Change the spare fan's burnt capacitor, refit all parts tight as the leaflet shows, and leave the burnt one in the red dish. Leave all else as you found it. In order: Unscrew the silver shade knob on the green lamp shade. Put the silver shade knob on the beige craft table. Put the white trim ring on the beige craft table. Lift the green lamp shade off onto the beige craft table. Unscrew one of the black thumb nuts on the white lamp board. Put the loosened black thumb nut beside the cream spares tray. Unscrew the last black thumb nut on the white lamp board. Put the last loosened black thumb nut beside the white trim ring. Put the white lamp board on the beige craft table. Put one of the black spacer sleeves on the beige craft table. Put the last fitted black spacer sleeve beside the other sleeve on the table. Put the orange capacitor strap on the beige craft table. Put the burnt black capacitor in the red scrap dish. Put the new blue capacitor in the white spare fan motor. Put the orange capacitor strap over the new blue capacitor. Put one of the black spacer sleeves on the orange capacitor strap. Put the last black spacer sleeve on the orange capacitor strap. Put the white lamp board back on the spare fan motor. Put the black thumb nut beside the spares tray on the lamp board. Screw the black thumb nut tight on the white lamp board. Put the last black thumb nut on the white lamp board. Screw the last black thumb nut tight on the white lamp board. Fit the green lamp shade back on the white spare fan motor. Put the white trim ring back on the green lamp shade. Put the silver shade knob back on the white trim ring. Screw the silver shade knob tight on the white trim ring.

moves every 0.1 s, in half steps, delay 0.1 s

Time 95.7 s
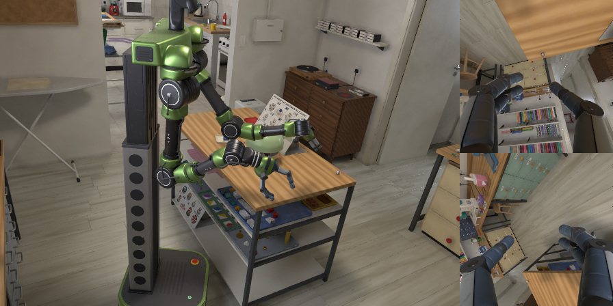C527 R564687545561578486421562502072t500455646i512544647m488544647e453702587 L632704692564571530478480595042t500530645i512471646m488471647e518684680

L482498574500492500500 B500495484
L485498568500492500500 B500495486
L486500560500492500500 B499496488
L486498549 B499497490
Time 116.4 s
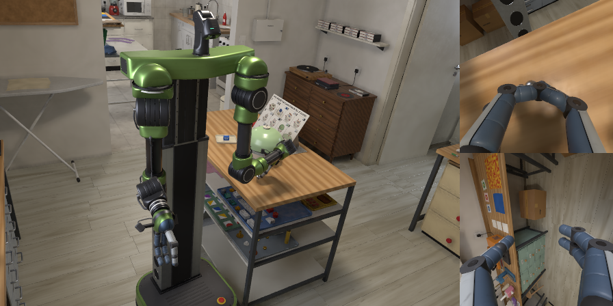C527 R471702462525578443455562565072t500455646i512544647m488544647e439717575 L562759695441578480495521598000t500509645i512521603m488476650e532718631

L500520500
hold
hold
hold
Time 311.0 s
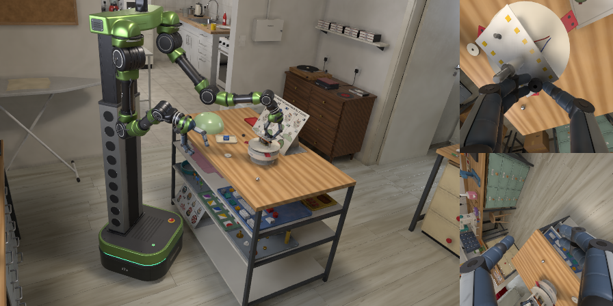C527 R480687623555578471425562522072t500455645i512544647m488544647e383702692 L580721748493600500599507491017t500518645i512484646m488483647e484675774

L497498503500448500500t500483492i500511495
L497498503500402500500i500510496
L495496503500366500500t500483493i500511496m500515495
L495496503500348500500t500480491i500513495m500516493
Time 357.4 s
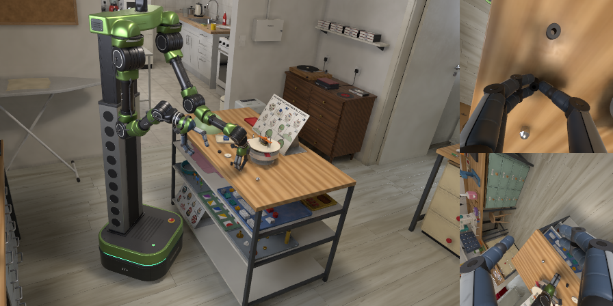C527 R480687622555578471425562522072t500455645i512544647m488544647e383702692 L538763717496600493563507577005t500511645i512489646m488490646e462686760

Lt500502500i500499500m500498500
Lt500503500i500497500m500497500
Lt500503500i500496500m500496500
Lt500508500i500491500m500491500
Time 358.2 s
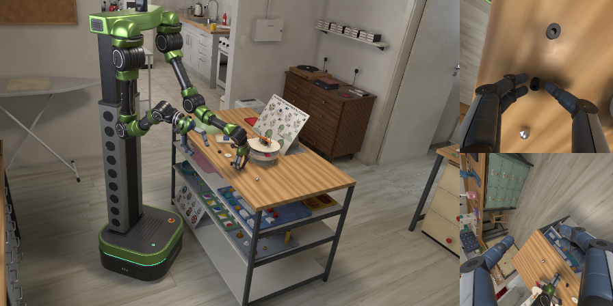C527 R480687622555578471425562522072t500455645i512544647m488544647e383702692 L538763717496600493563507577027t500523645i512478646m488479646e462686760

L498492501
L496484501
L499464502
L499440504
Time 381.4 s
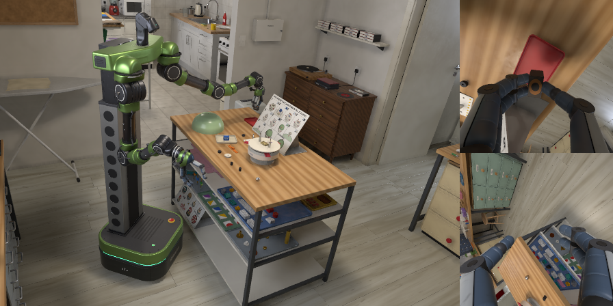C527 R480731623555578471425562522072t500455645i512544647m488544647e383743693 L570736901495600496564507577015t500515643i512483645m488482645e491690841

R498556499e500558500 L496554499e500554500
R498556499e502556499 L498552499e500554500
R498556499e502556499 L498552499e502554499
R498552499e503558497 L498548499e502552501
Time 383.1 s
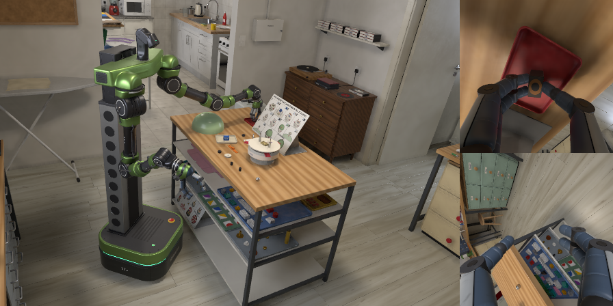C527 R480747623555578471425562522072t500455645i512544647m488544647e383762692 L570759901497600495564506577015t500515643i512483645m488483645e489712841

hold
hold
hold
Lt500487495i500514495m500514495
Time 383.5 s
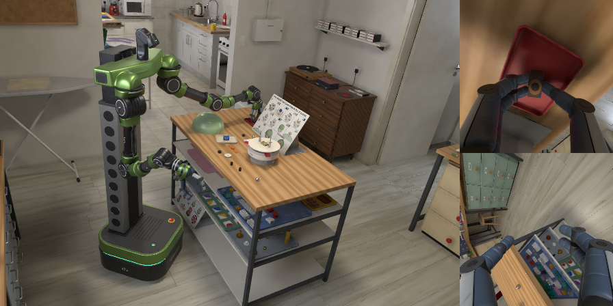C527 R480747623555578471425562522072t500455645i512544647m488544647e383762692 L570761901497600495564506577015t500515643i512483645m488483645e489712841

Lt500501500i500501500m500501500
Lt500501500i500499500m500499500
Lt500502500i500497500m500497500
Lt500503500i500497500m500497500
Lt500509501i500492500m500492500
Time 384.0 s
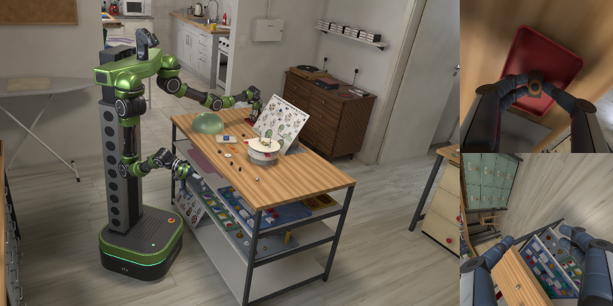C527 R480747623555578471425562522072t500455645i512544647m488544647e383762692 L570761901497600495564506577021t500518643i512480646m488480646e489712841

Lt500511501i500492500
L497496497t500509502i500494501m500494501
Li500497501
Lm500498501
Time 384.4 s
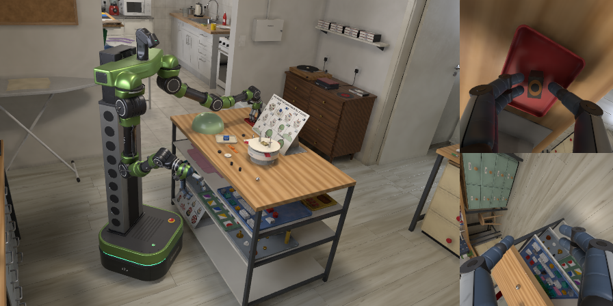C527 R480747623555578471425562522072t500455645i512544647m488544647e383762692 L570761901497600495564506577039t500528645i512472646m488473646e489712841

L498492499t500501500i500499500m500499500
L498482499t500501500
L498462499
L498436499
L498416499
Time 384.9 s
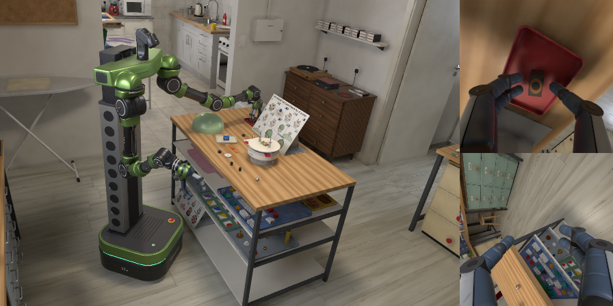C527 R480747623555578471425562522072t500455645i512544647m488544647e383762692 L570759901497600495564506577041t500530645i512471647m488471647e489712841

L498402499
L495394497
L495382495
L482380478
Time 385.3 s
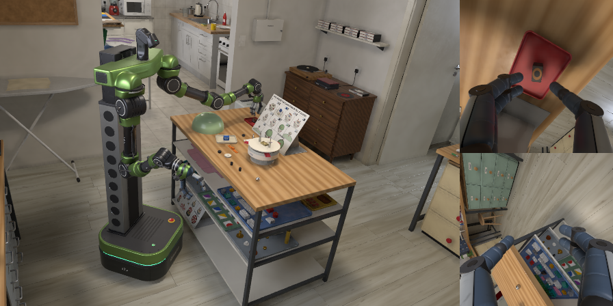C527 R480747623555578471425562522072t500455645i512544647m488544647e383762692 L570746901497600495564506577042t500530645i512471647m488471647e491709842

L459390447500502500500
L435418409500504500500
L415456380500506500500
L402494360500508500500
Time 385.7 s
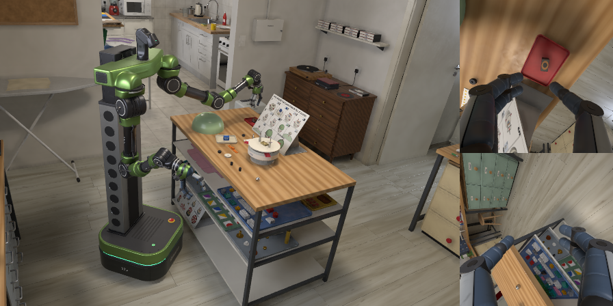C527 R480747623555578471425562522072t500455645i512544647m488544647e383762692 L565728895498600496564505576042t500530645i512471647m488471646e491710840

L398522353500508500500
L395538352501508502500
L393544352499508502500
L392548355499508502500
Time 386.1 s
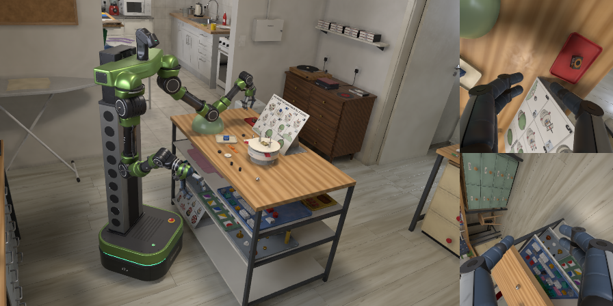C527 R480747623555578471425562522072t500455645i512544647m488544647e383762692 L550729873499600497568503574042t500530645i512471647m488471646e483729829

L394548356499508502500
L394550354499508502500
L396550353499508502500
L395552352499508502500
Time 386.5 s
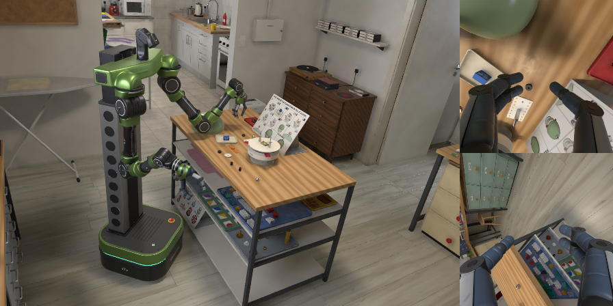C527 R480747623555578471425562522072t500455645i512544647m488544647e383762692 L534736851498600497571503571042t500530645i512471647m488471646e471745816

L393552352501508502500
L403548366501508502500
L418540391
L437530417499504502500
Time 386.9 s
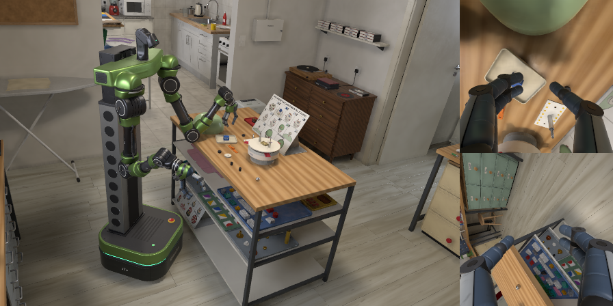C527 R480747623555578471425562522072t500455645i512544647m488544647e383762692 L518744828498600498574503568042t500530645i512471647m488471646e455756802

L450526436499504502500
L462520450
L470516462
L479510474500502500500
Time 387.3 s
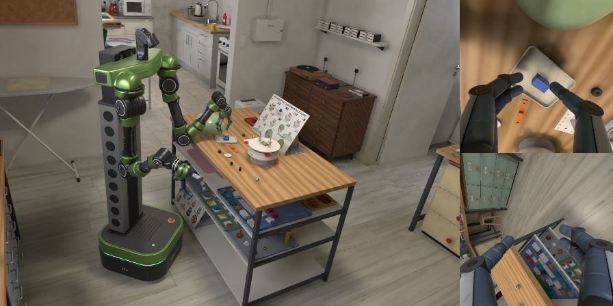C527 R480748623555578471425562522072t500455645i512544647m488544647e383762692 L509749816497600498575503566042t500530645i512471647m488471646e444760797

L485506483
hold
hold
hold
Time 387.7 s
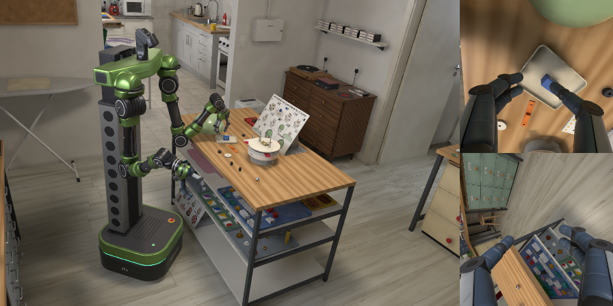C527 R480747623555578471425562522072t500455645i512544647m488544647e384762692 L507750813497600498576503565042t500530645i512471647m488471646e440761795

hold
hold
hold
L498500501
L499500502
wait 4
R498494501 L498494501
R498484501e500486500 L498486501e500486500
R498472501e500474500 L498474501e500474500
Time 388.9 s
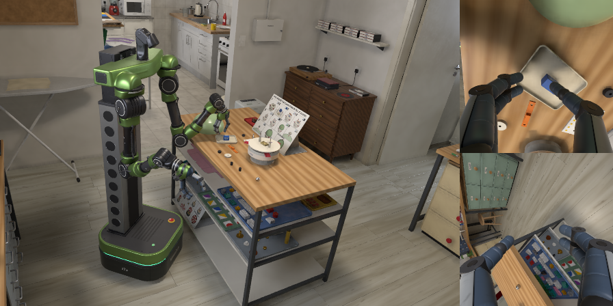C527 R480747623555578471425562522072t500455645i512544647m488544647e384762692 L507751813497600498576503565042t500530645i512471647m488471646e440761795

R498460501e498458501 L498460501e498458501
R498450501e500450500 L498450499e500450500
R498438501e503446497 L498438499e506444500
R498432501e505444495 L500432500e511442501
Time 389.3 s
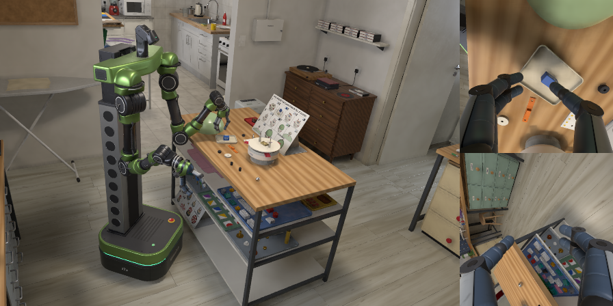C527 R480742623555578471425562522072t500455645i512544647m488544647e384757692 L507745813497600498576503565042t500530645i512471647m488471646e440756795

R498432501e505444495 L500432500e511440501
R498436501e503442497 L498436501e506442500
R498440501e502442499 L498440501e502442501
R498440499e502442499 L498440501e502442499
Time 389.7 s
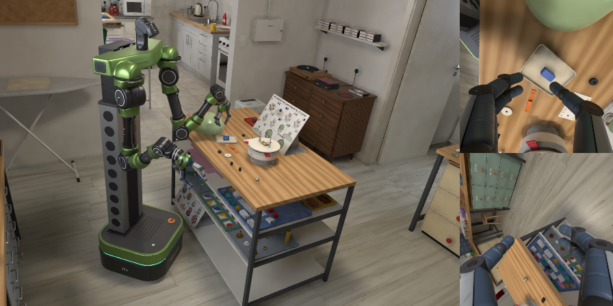C527 R480732623555578471425562522072t500455645i512544647m488544647e384748691 L507735813497600498576503565042t500530645i512471647m488471646e442746795

R498440499e502442499 L498440501e502442501
R498442501e500442500 L498442501e500442500
R498442501e500442500 L498442501e500442500
R498444501e498442501 L498444501e498442501
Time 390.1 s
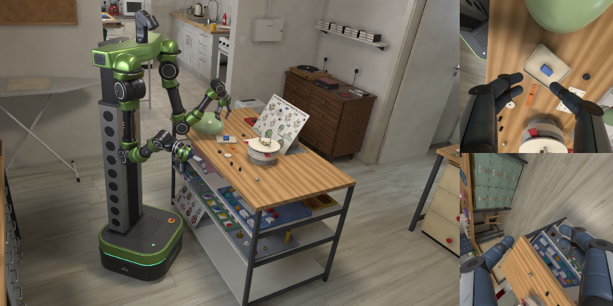C527 R480722623555578471425562522072t500455645i512544647m488544647e385739691 L507726813497600498576503565042t500530645i512471647m488471646e442737796

R498442501e500442500 L498442501e500442500
R498444501e498442501 L498444501e498442501
R498442501e500442500 L498442501e500442500
R498442501e500442500 L498442501e500442500
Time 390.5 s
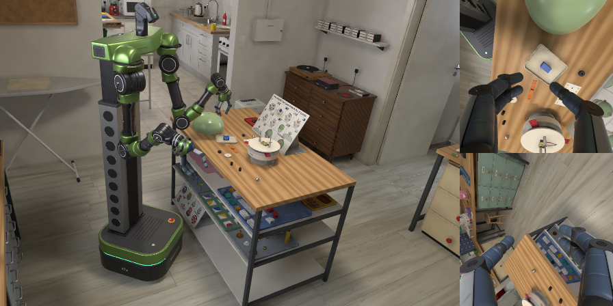C527 R480713623555578471425562522072t500455645i512544647m488544647e384730691 L507717813497600498576503565042t500530645i512471647m488471646e442728795

R498440501e500442500 L498440501e500442500
R498438501e502442499 L498440501e502442499
R498442501e500442500 L498442499e500442500
R498442501e500442500 L498442499e500444500
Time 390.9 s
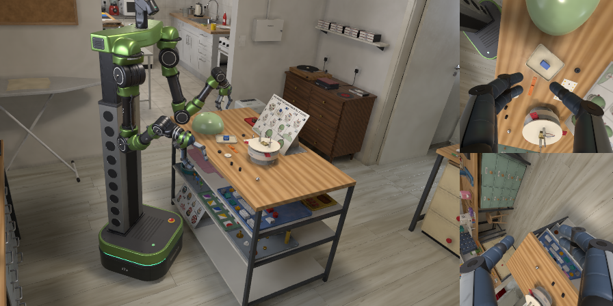C527 R480704623555578471425562522072t500455645i512544647m488544647e384721691 L507708813497600498576503565042t500530645i512471647m488471646e442719795

R498444501e500442500 L498442499e500442500
R498442501e500442500 L498442501e500442500
R496444499e498442501 L496444501e498442501
R496448499e497442503 L496448501e494444500
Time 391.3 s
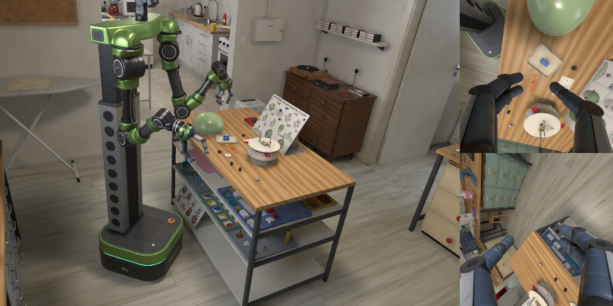C527 R480695623555578471425562522072t500455645i512544647m488544647e384712691 L507699813497600498576503565042t500530645i512471647m488471646e442710795

R498458499e493446506 L496458501e487450499
R498470501e495460505 L498470501e491462498
hold
hold
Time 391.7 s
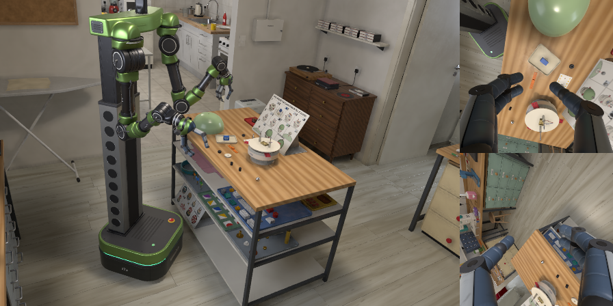C527 R480688623556578471425562522072t500455645i512544647m488544647e384704692 L507692813497600498576503565042t500530645i512471647m488471646e440702795

hold
hold
L505544503500478500500
L514592505500454500500
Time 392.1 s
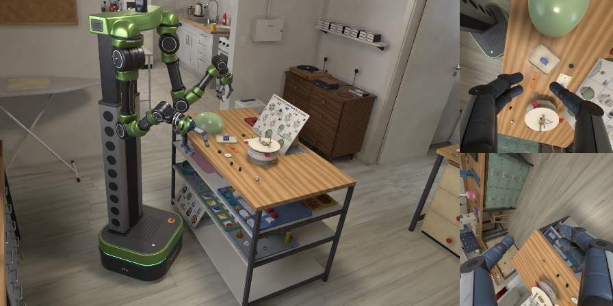C527 R480688623555578471425562522072t500455645i512544647m488544647e383702692 L507691813497600498576503565042t500530645i512471647m488471646e440701795

L518636506500436500500
L522650505499428498500
L522656505499426498500
L522658505501426498500
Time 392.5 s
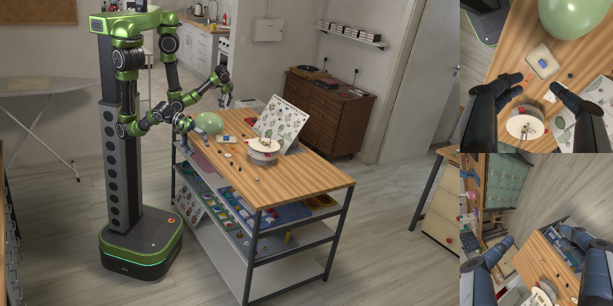C527 R480688623555578471425562522072t500455645i512544647m488544647e383702692 L510708813497600497554504584042t500530645i512471647m488471646e432702794

R498498501 L522658505502426499500
L522654507502428499500
L518630506502440499500
L514602507501452498500
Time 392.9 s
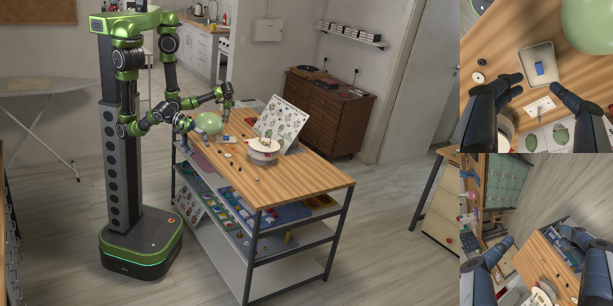C527 R480688623555578471425562522072t500455645i512544647m488544647e383702692 L514733814499600496517504598042t500530645i512471647m488471646e429702793

L509576504501466498500
L505562505499474498500
L503548503500480500500
L502534501500484500500
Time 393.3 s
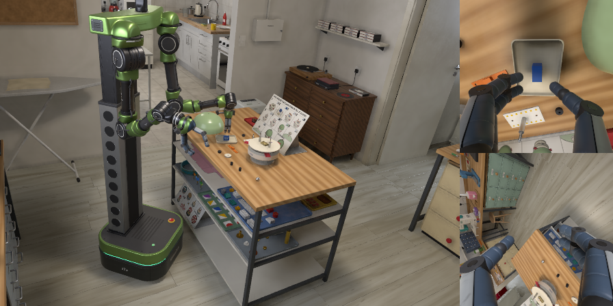C527 R480688623555578471425562522072t500455645i512544647m488544647e383702692 L516748815500600496494504600042t500530645i512471647m488471646e431702793

L502522501
L500512500500494500500
L500506500
L498502501
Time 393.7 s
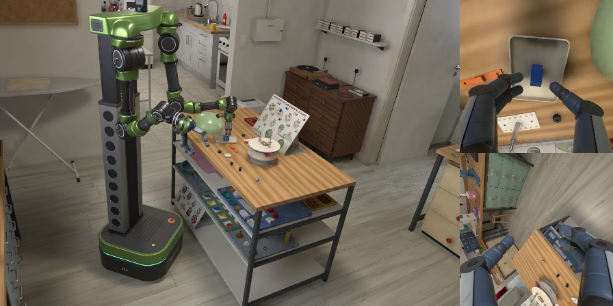C527 R480688623555578471425562522072t500455645i512544647m488544647e383702692 L517753815500600497487503599042t500530645i512471647m488471646e432702793

hold
hold
L496512499
L491524498
L491532498
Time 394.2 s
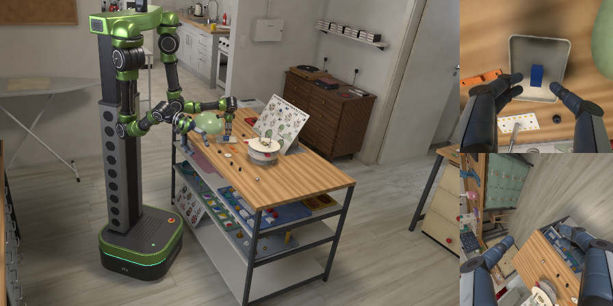C527 R480688623555578471425562522072t500455645i512544647m488544647e383702692 L517754815500600496487504599042t500530645i512471647m488471646e433702793

L496530499
L498524501499498498500
L498518501
L498512501
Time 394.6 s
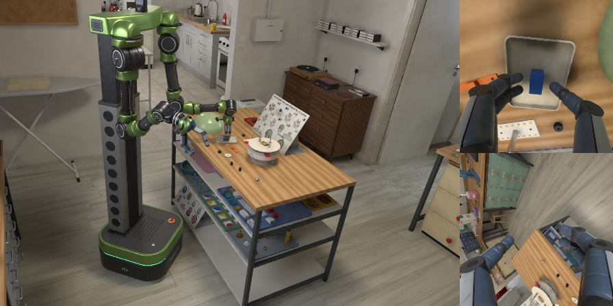C527 R480688623555578471425562522072t500455645i512544647m488544647e383702692 L516759815500600496486504599042t500530645i512471647m488471646e432702793

hold
hold
hold
hold
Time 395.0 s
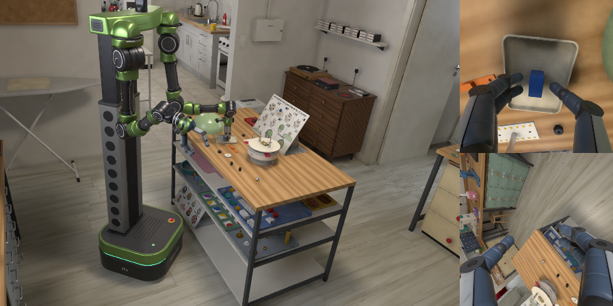C527 R480688623555578471425562522072t500455645i512544647m488544647e383702692 L516760815501600496486504599042t500530645i512471647m488471646e432702793

Lt500492500i500508500m500508500
Lt500488500i500512500m500512500
Lt500488500i500512500m500512500
Lt500496499i500503499m500503499
Lt500485494i500511496m500511496
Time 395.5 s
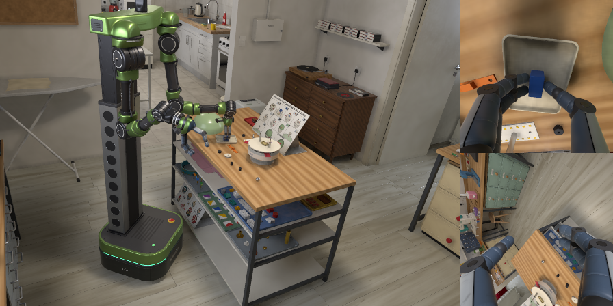C527 R480688623555578471425562522072t500455645i512544647m488544647e383702692 L516760815501600496486504599020t500519646i512481647m488482647e431702793

Lt500476488i500519492m500519492
Lt500470483i500525489m500525489
Lt500471484i500526489m500526489
L498494501i500526488m500526488
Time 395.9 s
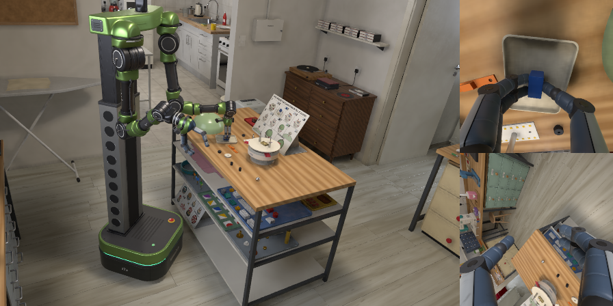C527 R480688623555578471425562522072t500455645i512544647m488544647e383702692 L516760815501600496486504599015t500515643i512483646m488483646e431702793

L498484501
L506466492500504500500
L520442480500512500500
L543420458500524500500
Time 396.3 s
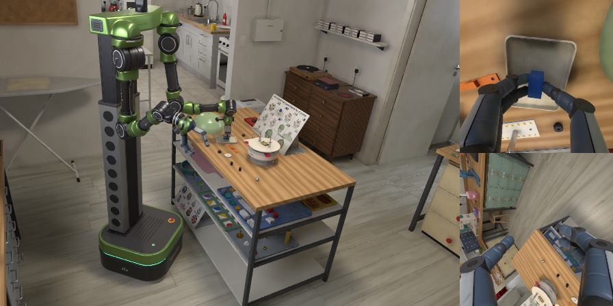C527 R480688623555578471425562522072t500455645i512544647m488544647e383702692 L516757814501600496487504599015t500515643i512483646m488483646e432702793

L567410433500536500500
L587406413500546500500
L597406403500552500500
L599402398500554500500
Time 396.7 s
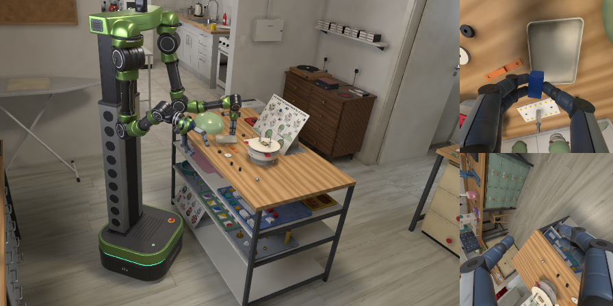C527 R480688623555578471425562522072t500455645i512544647m488544647e383702692 L527744804500600496506504600015t500515643i512483646m488483646e439701792

L599402398500554500500
L599400398500554500500
L602400399500554500500
L603404397498556499500
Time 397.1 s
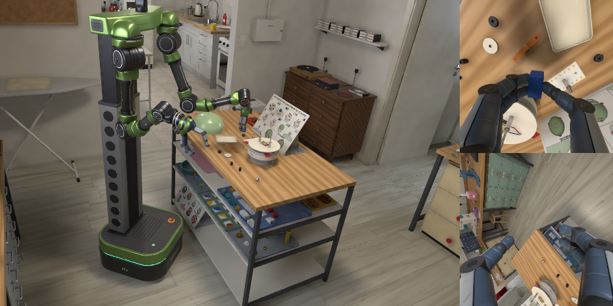C527 R480688623555578471425562522072t500455645i512544647m488544647e383702692 L543729788498600497535503594015t500515643i512483646m488483646e453697788

L605410394498556499500
L610428391498558499500
L615452385499558498500
L607500396499554498500
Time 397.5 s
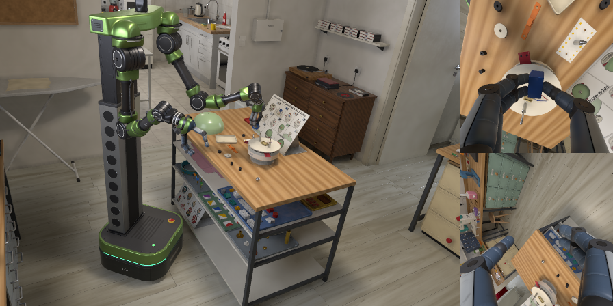C527 R480688623555578471425562522072t500455645i512544647m488544647e383702692 L560716771497600497562504578015t500515643i512483646m488483646e469689781

L584560416499544498500
L552590445499530498500
L525584471
L508558490498508499500
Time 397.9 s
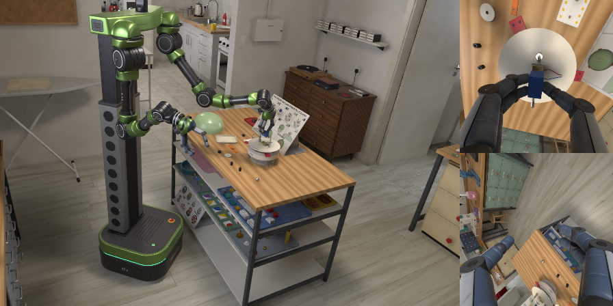C527 R480688622555578471425562522072t500455645i512544647m488544647e383702692 L573723758496600499578504562015t500515643i512483646m488483646e479680774

L501536498
L498522501
L498514501
L498510501
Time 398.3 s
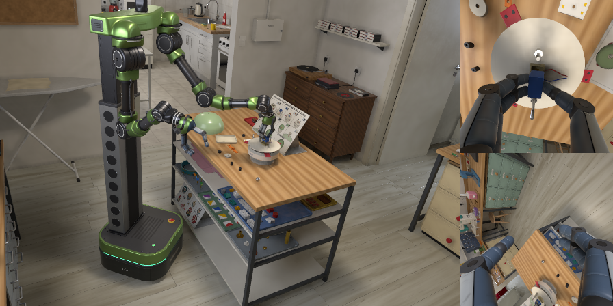C527 R480687623555578471425562522072t500455645i512544647m488544647e383702692 L574729757497600498580504560015t500515643i512483646m488483646e479680774

L496506501t500473486i500527487
hold
hold
hold
hold
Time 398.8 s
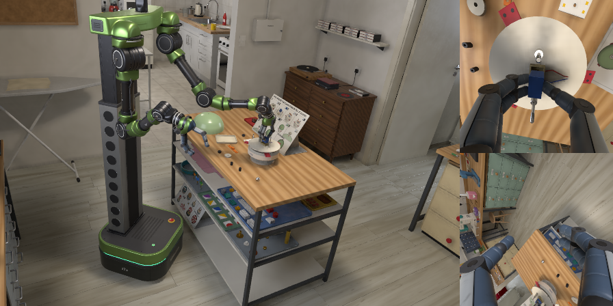C527 R480688623555578471425562522072t500455645i512544647m488544647e383702692 L574731757497600498580504560015t500515643i512483646m488483646e479680774

L497502503496500501500
L497504505493500504500
L495504505493500504500
L497504505495500503500
L497504503
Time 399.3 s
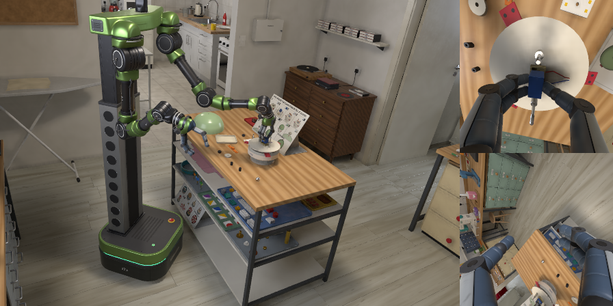C527 R480688623555578471425562522072t500455645i512544647m488544647e383702692 L574731757495600495580507560015t500515643i512483646m488483646e479680775

hold
hold
hold
L498500501493500496500
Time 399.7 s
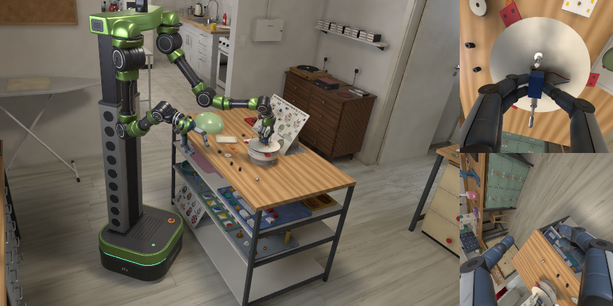C527 R480688623555578471425562522072t500455645i512544647m488544647e383702692 L574732757495600494580508560015t500515643i512483646m488483646e479680775

L496500501487500491500
L497500503485500489500
L497500503487500489500
L497502503
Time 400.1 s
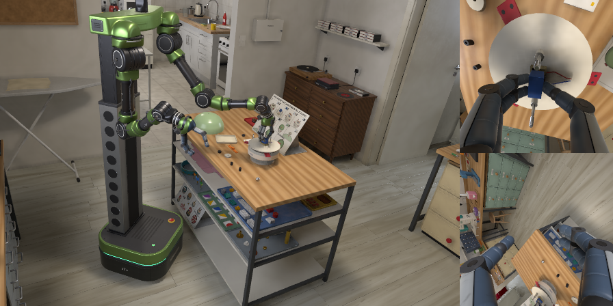C527 R480688623555578471425562522072t500455645i512544647m488544647e383702692 L573732757498599488580508559015t500515643i512483646m488483646e477682777

L497504503
L497502503498500499500
hold
L497500503500500500500
